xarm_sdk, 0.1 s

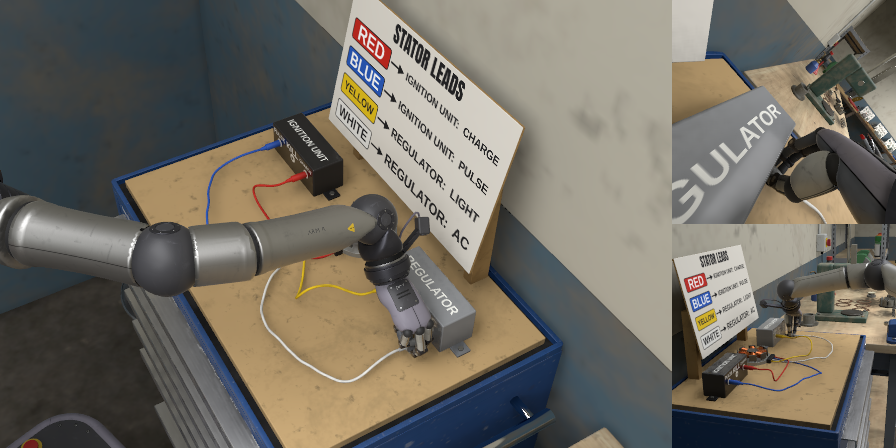R 427 -616 15, 3 0 -100, -31 -95 -1, 6, tips 12 29 104, 20 47 105, 5 48 105, -9 36 46. Base. Camera -227 -1091 1067, 51 49 -71, 69 -72 0
arm.set_servo_cartesian([426.9, -616.4, 15.2, -179.7, -1.7, -17.8])
arm.set_gripper_position(64)
arm.move_thumb(12.2, 28.8, 104.0)
arm.move_index(20.0, 47.2, 105.0)
arm.move_middle(5.4, 47.7, 104.9)
arm.move_ring(-8.8, 36.1, 46.4)
base.move(0.0, 0.0, 0.0)

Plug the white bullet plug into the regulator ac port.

arm.set_servo_cartesian([422.5, -615.8, 22.2, -179.7, -1.5, -17.6])
arm.set_gripper_position(0)
arm.move_thumb(14.2, 45.7, 98.0)
arm.move_index(18.4, 39.1, 101.9)
arm.move_middle(4.9, 40.4, 101.6)
arm.move_ring(-8.7, 35.4, 47.0)
base.move(0.1, 0.2, 0.0)
